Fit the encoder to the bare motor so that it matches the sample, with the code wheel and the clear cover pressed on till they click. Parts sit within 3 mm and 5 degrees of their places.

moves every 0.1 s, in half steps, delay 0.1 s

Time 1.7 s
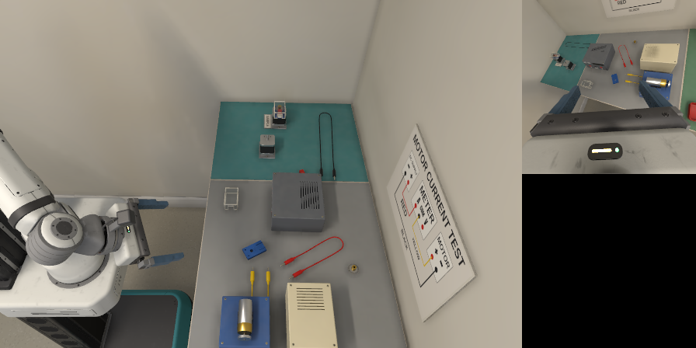C551 R453670351565562544536526411110e353598383

hold
B500500502
B500500507
B500500516
B500500528
B500500539
B500500549
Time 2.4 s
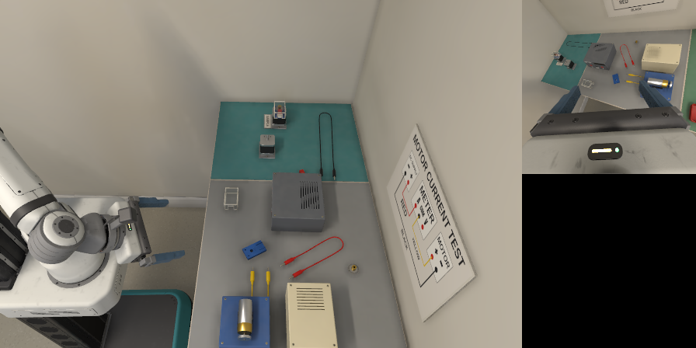C551 R453670353564562546538526411110e353598383

R499500502 B500500559
B500499569
R500500503 B501499578
B501499588
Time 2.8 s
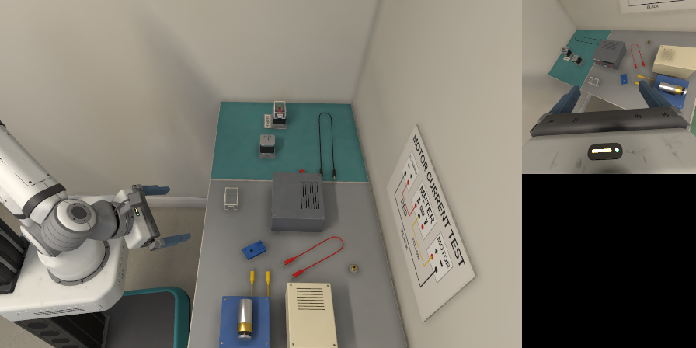C551 R453670361560562551546526415110e350598383

B501498595
B500498604
B500498611
R500500500500498500500 B500498618
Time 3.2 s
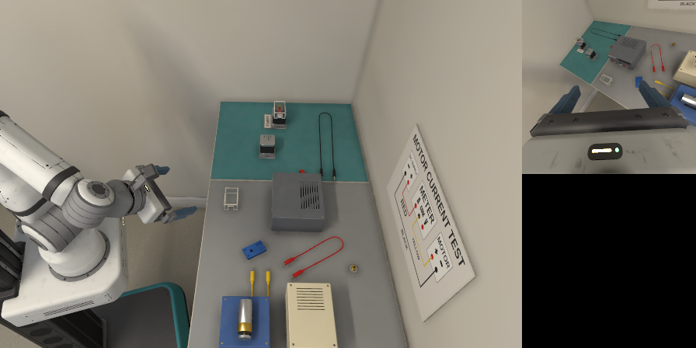C551 R452670378551562560559526424110e347598381

R500500503 B501497624
B501496630
B501496633
B501494633
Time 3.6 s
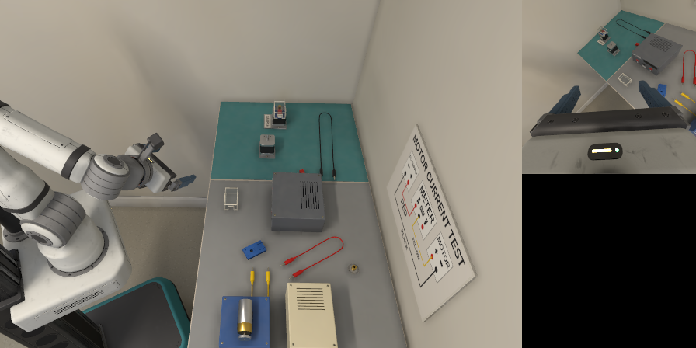C551 R445670401533562571577526442110e343598379

B501494632
B501494631
B499491629
B499491624
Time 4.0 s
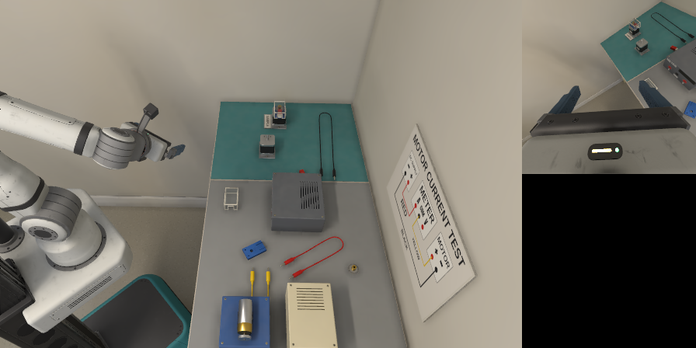C551 R433670424514562577589526463110e340598375

B502495617
B503493613
B500488601
R507496480 B503491594
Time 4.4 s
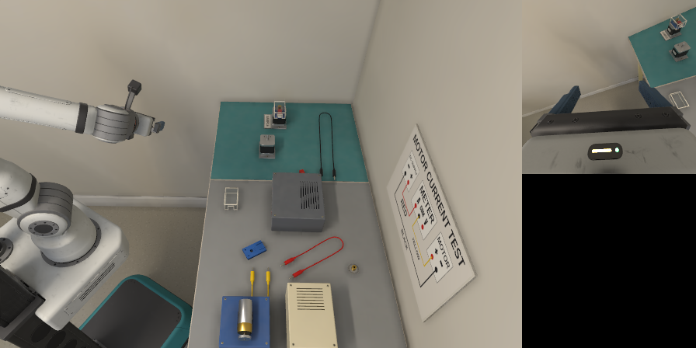C551 R414671441494562578596526487110e337598369

B505493588
B502487575
B502487566
R507498490 B504489558
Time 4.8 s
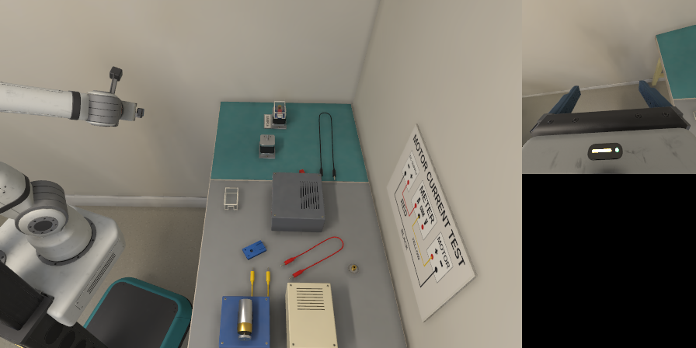C551 R398671450479562575596526506110e336598365

B503488551
R500500500500502500500 B503486539
B504487531
B504487523
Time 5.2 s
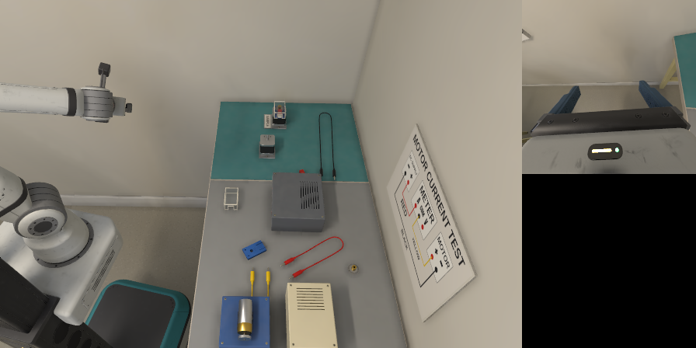C551 R389670453471562573595526516110e335598362

R498502506 B505486514
B509486509
B516486507
B523486506
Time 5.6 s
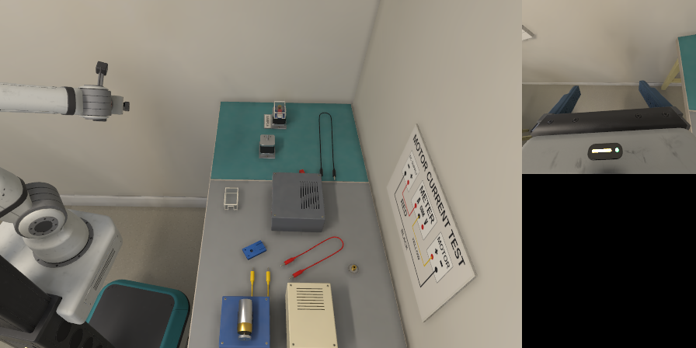C551 R387670453469561573595526518110e335598363

B530487509
B536488510
B542489511
B547490511
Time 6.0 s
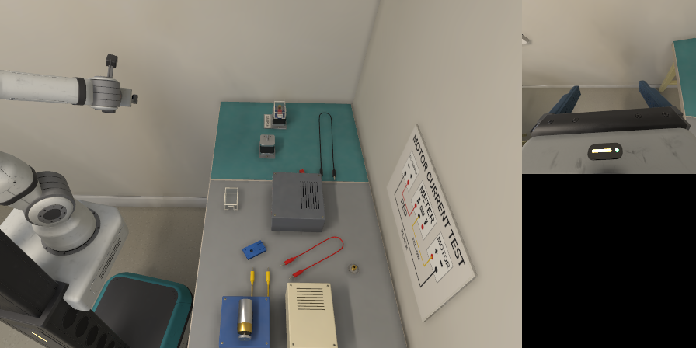C551 R391670462471562573595526516110e337598374

B552491510
B556492509
B559492509
B561493509
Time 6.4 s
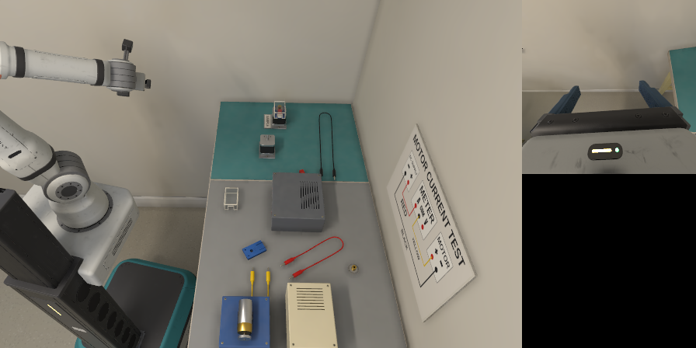C551 R397670482472562574596526514110e342598394

B561494509
B561495508
B560495507
B558496506
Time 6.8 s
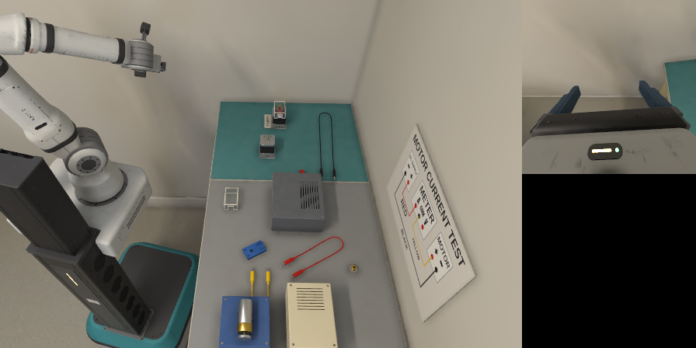C551 R404670503473562574596526513110e348598418

B555497506
B551497505
B546497504
B540497504
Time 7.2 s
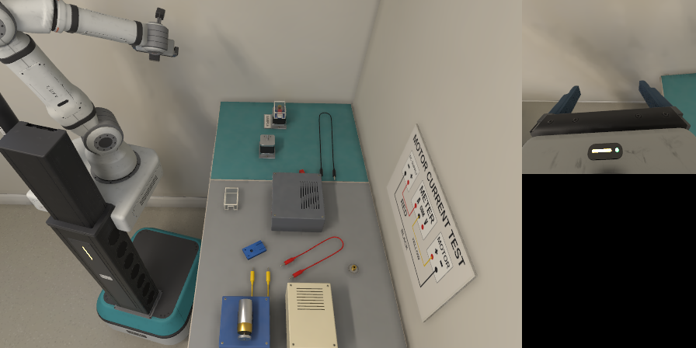C551 R411670527474562574596526511110e353598439

B534497505
B527497505
B520497506
B513497506
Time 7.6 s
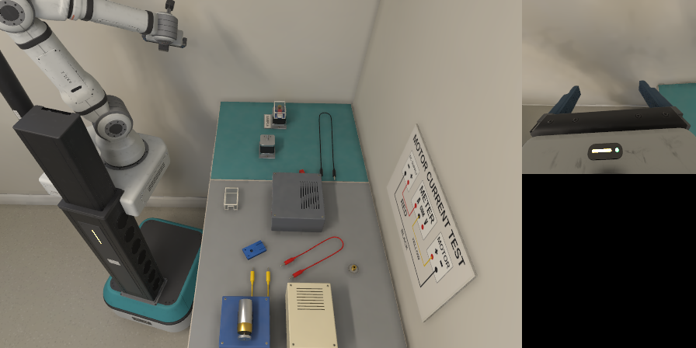C551 R416670540475562575596526510110e357598453

hold
hold
hold
hold
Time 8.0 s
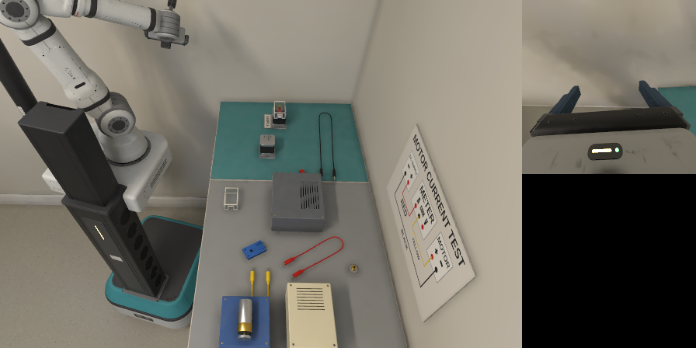C551 R417670543475562575596526510110e358598456

hold
hold
hold
hold
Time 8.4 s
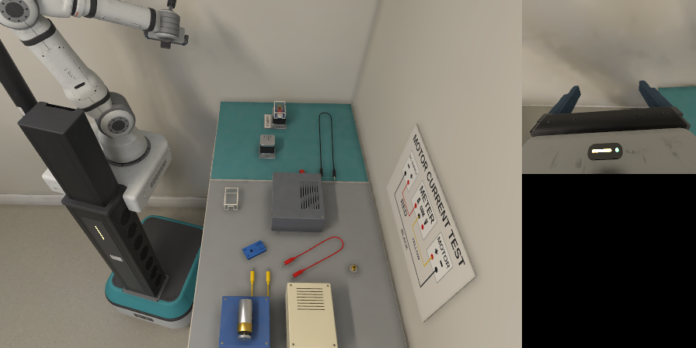C551 R416670543475562575596526511110e358598456

hold
R511500495501504498500 B500500500
R525500489500508497500
R546500477501516496500
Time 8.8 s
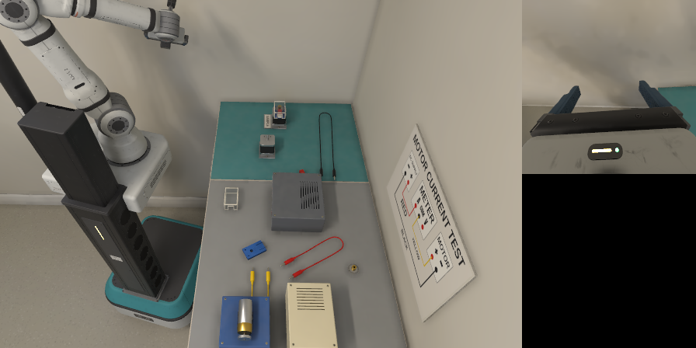C551 R417670542476562575596526510110e357598456

R569502466500522493500
R585502450501530488500
R594502437500534486500
R595502426499536484500
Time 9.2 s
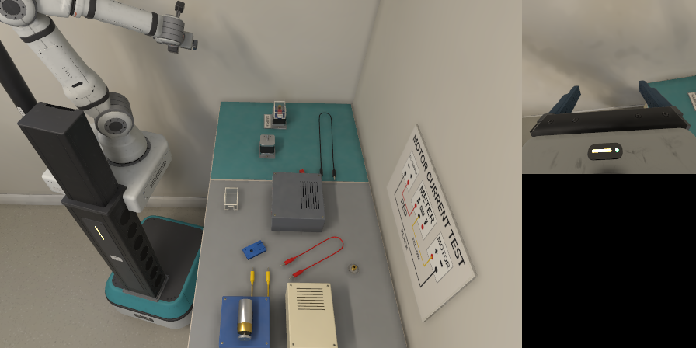C551 R430671536490562578598521496110e356598461

R591504418496536485500
R585504413495536487500
R579502407493536485460
R571502401493536485460
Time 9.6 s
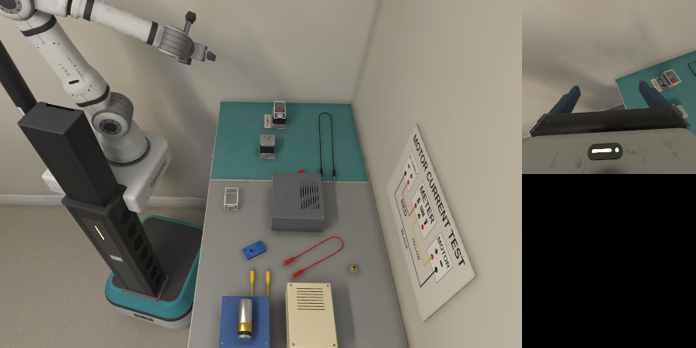C551 R448671520515563576595511472110e354598468

R566504397492536487460
R561506394491534489464
R561508394490532490500
R560512393490530493500
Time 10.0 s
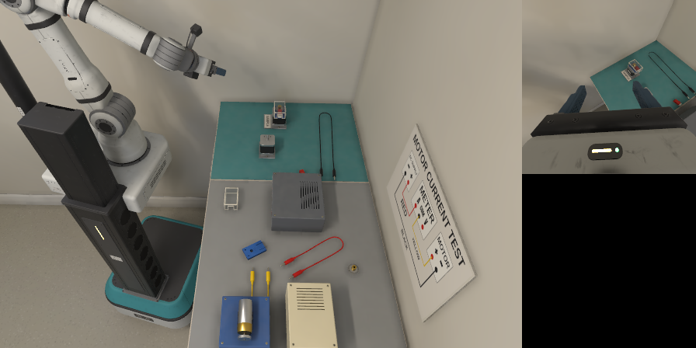C551 R460672502536563569588502452087e356598475

R559516394492526497500
R556520395493524500500
R555524396494522501500
R552530397493520503500
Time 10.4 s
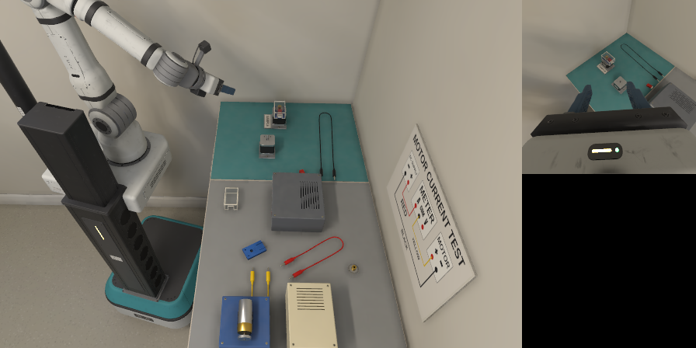C551 R472674481551565557577496436065e366596477

R550534396495520504500
R545540397495518504500
R540542396497518505500
R535546397497516505500
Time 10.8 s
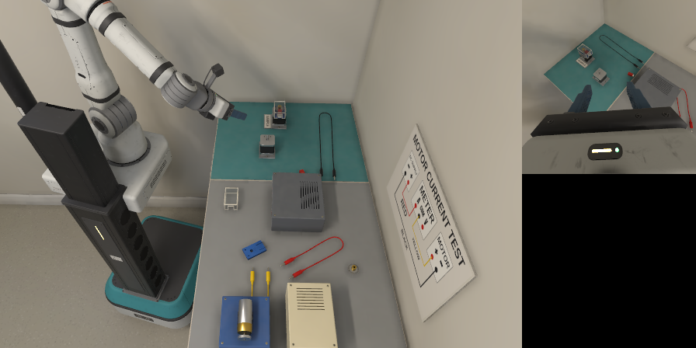C551 R483681457557568546566495425065e381594471

R530548396497516505500
R525554397497514505500
R521556399495514506500
R517562401495512506500
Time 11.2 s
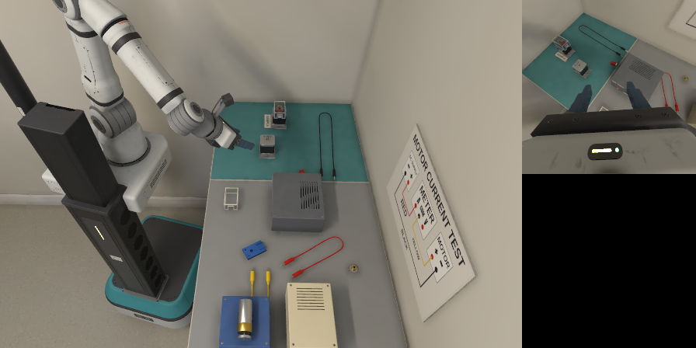C551 R488689439559571540559496419065e395595460

R513564403497512505500
R508568407497510505500
R505572410497510505500
R503576414498508506500
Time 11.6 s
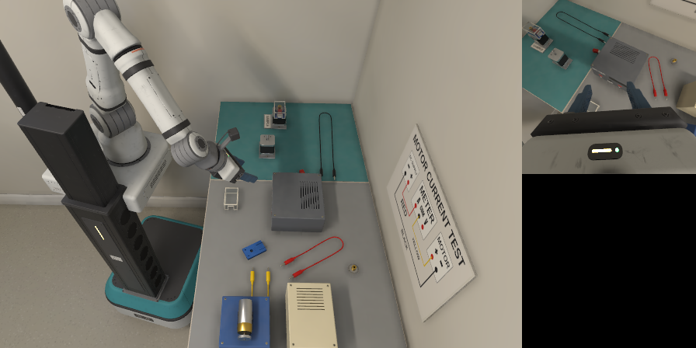C551 R492703416559574533552496415065e407600446

R501580417498508506500
R497586422497506508500
R496590430497506508500
R495594435498504506500
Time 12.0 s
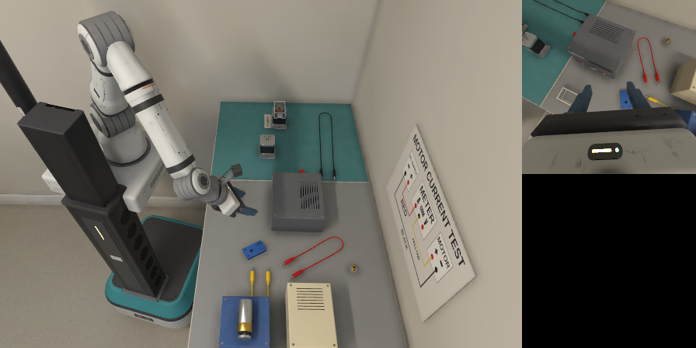C551 R492720399557577529548498412065e416609431

R496596443498502506500
R495590455498500506500
R498580469498500506500
R498558482499500504500
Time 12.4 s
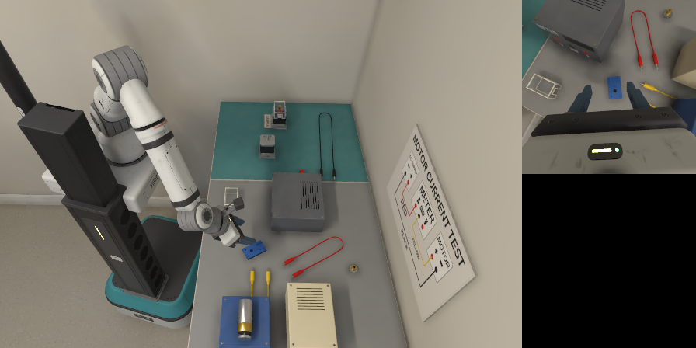C551 R491739387554580528547499412065e424620417

R500536490
R501516496
hold
hold
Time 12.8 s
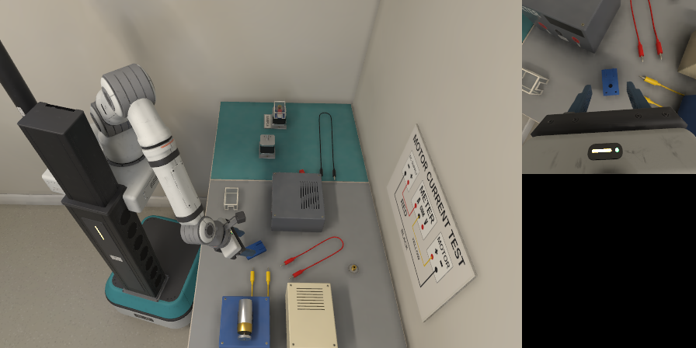C551 R491747385552581528547500412065e427626412

hold
R502504501500498500500
R503510502
R508520503
R513528507
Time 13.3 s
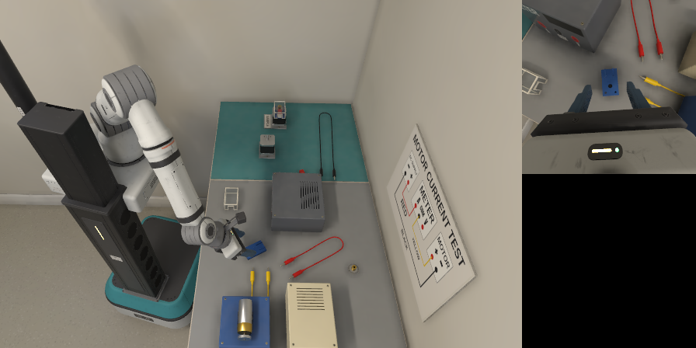C551 R491748385552581528548500412065e427627411

R516536509
R517540510
R516540509
R515534506500500500484
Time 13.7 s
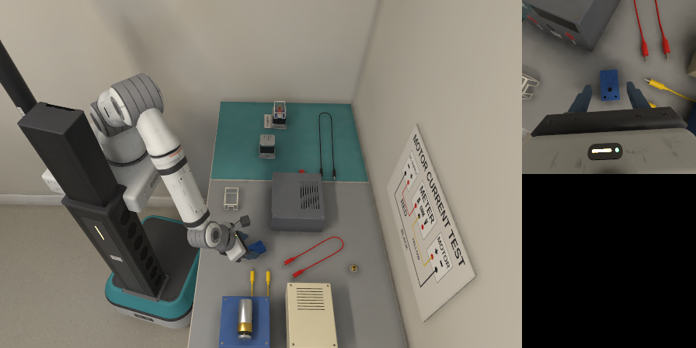C551 R494755386552581528548500412065e431631410

R511524505
R506514505
R503506502
R500502500
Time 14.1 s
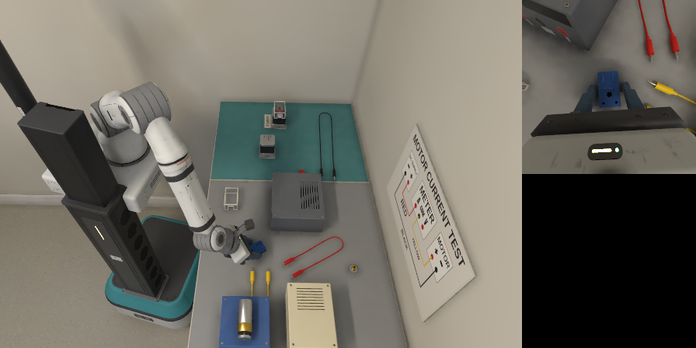C551 R497761387552581528548500412049e434635408

hold
R499500502500500500460
R500500500500500500460
R500500500500500500460
hold
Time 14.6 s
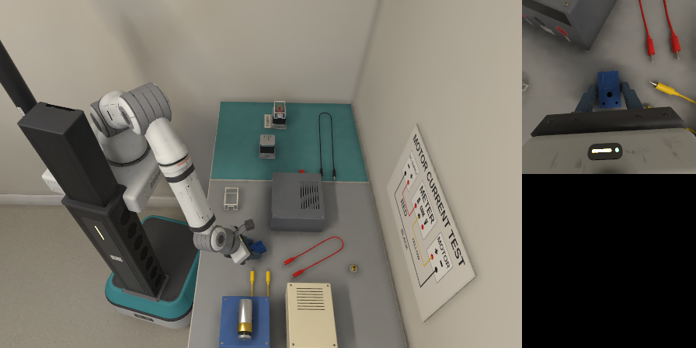C551 R497761387552581528548500412048e435636408

R500498500500500500460
hold
hold
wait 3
R499492504
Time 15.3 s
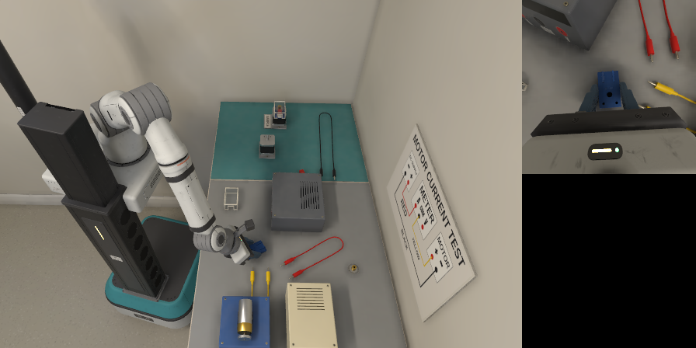C551 R497761387552581528548500412039e435636408

R497482510500504503500
R495468528503516507500
R493462547503526512500
R490458569504536515500
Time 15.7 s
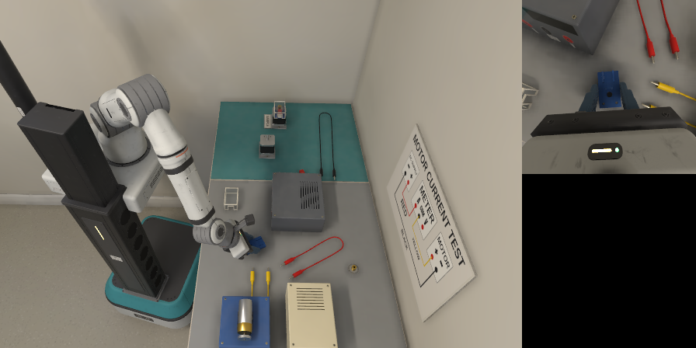C551 R496757391551582526541503409039e434632411

R488458582504544518500
R486460591502546518500
R490464593498546516500
R492468593497542515500
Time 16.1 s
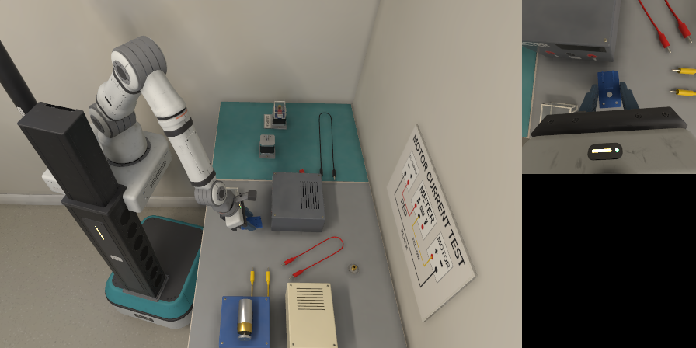C551 R494749405547587514516508402039e431618427

R495470590495540511500
R496472588493538510500
R497476589491536509500
R501476592491534506500
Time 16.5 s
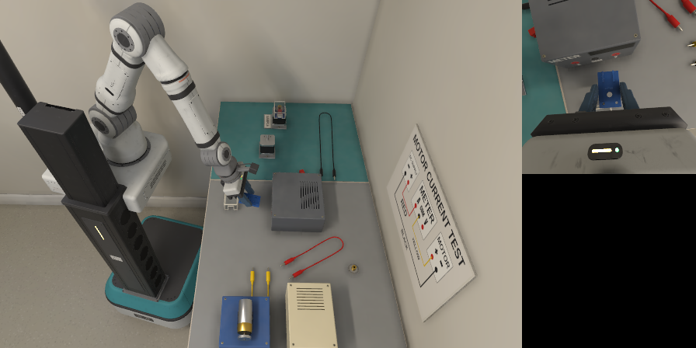C551 R492743423541591498486504401039e429609445

R504476594488534503500
R506476598487534501500
R508478602487536501500
R511478601488538496500
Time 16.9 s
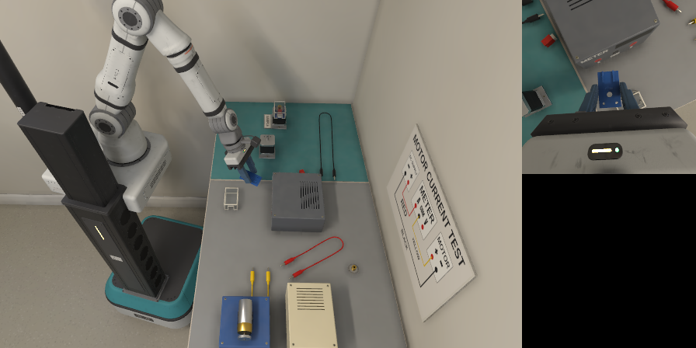C551 R493738445536591478459495409039e426605462

R515478602488540496500
R517480603487542493500
R520482606489544492500
R524486604491546489500
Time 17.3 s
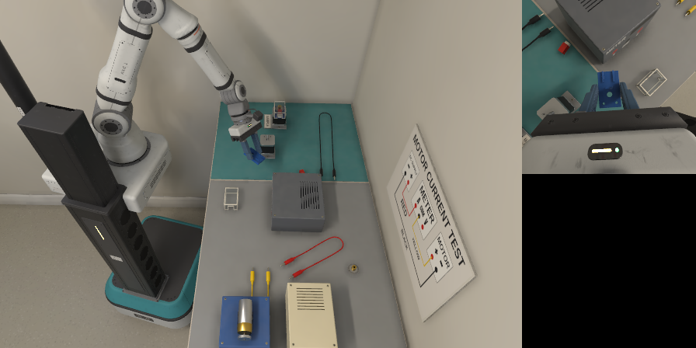C551 R496733466530587461434489426039e428605477

R525488602493550490500
R526492600494554488500
R528494601494558488500
R528502599497558488500
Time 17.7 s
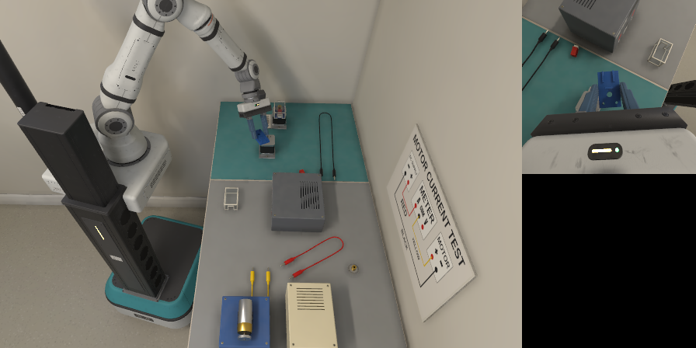C551 R501731487519582447411492455039e434611492

R528508594498558489500
R526520580500552490500
R524528566501542491500
R515530540502526494500
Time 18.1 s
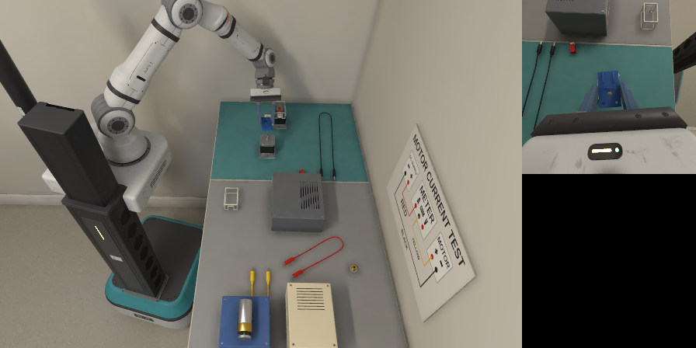C551 R507733505503581441400498492039e444623505

R507524517501514498500
R500516503
hold
R500500500
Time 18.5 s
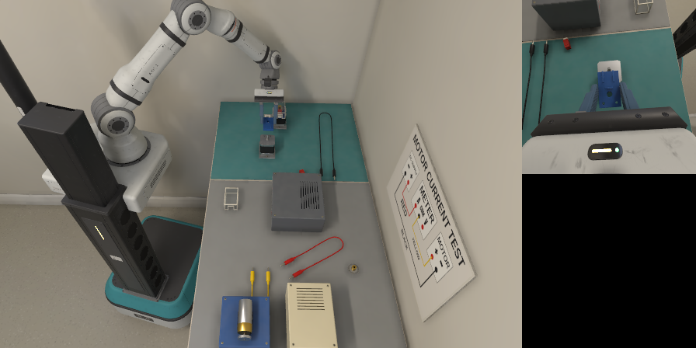C551 R508738509499581441400500502039e449630509

hold
hold
hold
R500500493
R500500483
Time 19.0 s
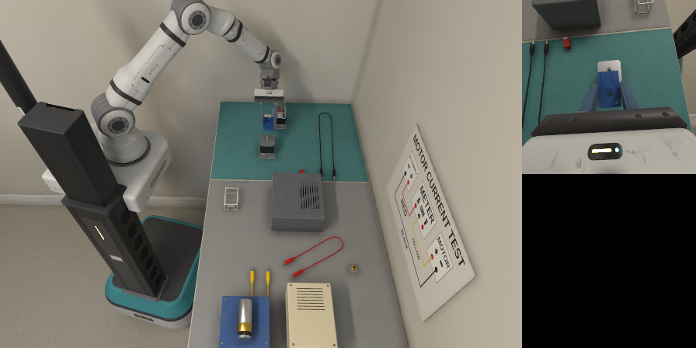C551 R508738509499581441400500502039e449630509

R499502467
R497502456
R495502449498500499500
R496500450
